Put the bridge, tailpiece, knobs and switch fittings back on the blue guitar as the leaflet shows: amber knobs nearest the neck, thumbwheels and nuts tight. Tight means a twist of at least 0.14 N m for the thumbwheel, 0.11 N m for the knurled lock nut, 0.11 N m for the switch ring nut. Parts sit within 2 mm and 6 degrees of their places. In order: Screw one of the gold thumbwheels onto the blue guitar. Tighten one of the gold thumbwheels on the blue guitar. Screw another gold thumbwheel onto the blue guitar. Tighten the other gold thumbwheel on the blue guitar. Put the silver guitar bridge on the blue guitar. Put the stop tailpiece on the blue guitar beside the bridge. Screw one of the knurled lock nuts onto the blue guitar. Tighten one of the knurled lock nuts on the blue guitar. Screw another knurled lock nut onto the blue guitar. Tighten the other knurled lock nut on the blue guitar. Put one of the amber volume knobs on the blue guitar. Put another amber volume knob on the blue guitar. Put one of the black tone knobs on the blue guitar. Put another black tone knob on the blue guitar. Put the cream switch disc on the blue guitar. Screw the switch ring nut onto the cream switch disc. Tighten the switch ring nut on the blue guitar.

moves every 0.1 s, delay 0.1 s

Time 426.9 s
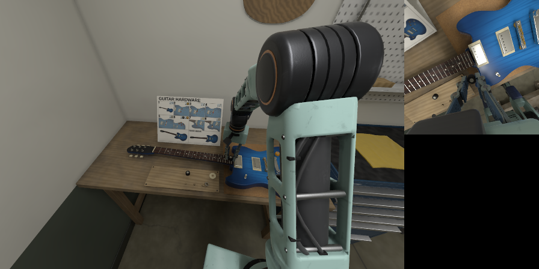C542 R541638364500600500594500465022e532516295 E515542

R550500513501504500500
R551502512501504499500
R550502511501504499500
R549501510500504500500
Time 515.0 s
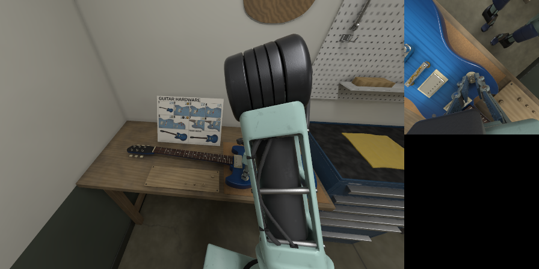C542 R554654347500600500424500435019e517521298 E515542

R501500500500549499500
R501500500500550499500
R501500500500548499500
R501500500500536500500
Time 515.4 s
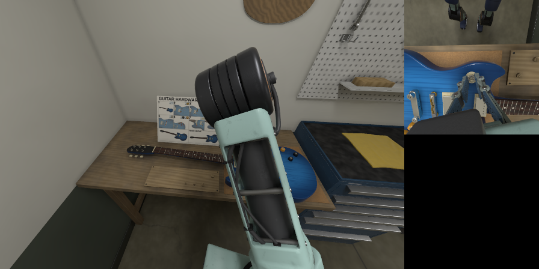C542 R554654347500600500400500505019e509525300 E515542

R501500500500523500500
R501500500500512499500
hold
hold
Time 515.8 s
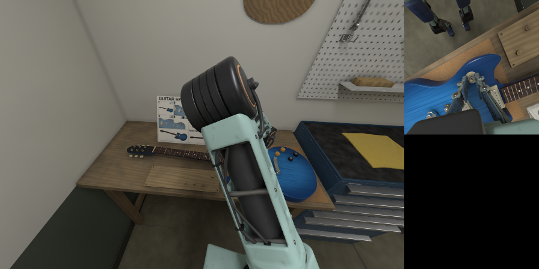C542 R554654347501600500406501535019e506527300 E515542

hold
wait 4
R501500500500500500514
R501500500500500500509
hold
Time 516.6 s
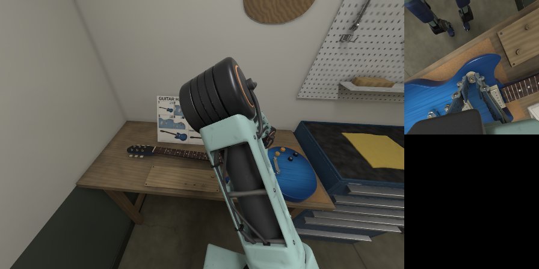C542 R555654347501600500406501535026e506527300 E515542

hold
R499500500499498500500
R499500499499492500500
R499500499500484500500
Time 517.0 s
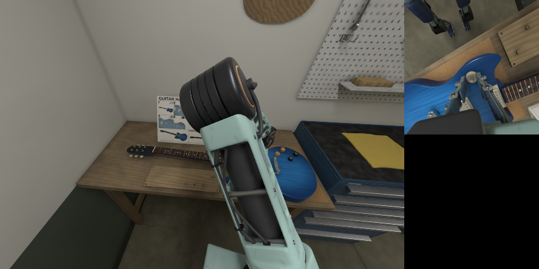C542 R555654347501600499405501532028e506527300 E515542

R499499499500469500500
R499500499500455500500
R500500500500449500500
R500500500500447500500
